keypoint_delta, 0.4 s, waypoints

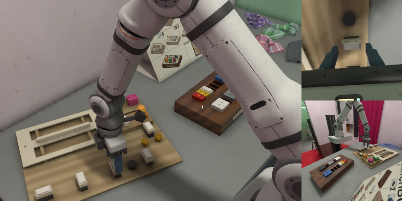R -114 721 627, 0 100 0, 44 0 -90, 59. Base. Camera 788, -1 62 78, 100 1 0

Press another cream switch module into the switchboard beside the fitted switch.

R501520501501500500501499500 B499500500
